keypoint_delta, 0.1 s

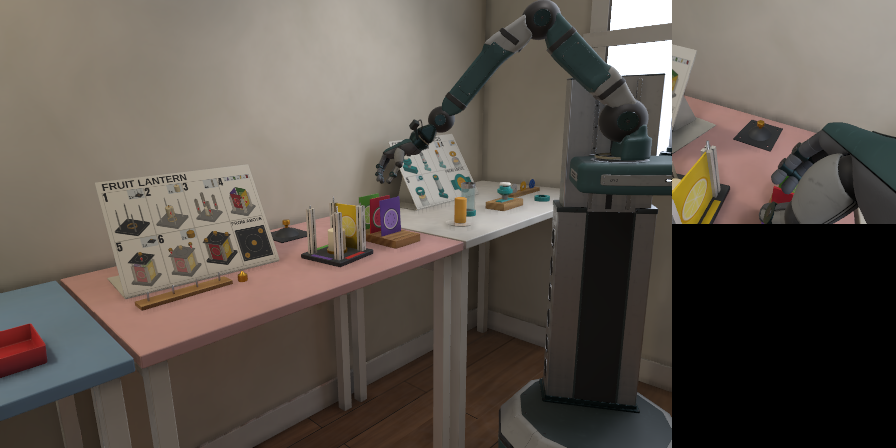R 137 235 1503, -42 85 -33, -62 0 79, 21, tips 15 29 125, 21 65 126, 5 65 126. Base. Camera 437, -1 24 97, 100 4 0

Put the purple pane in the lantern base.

R499500500503500498497500505t500500500i500501500m500500500 B474500517
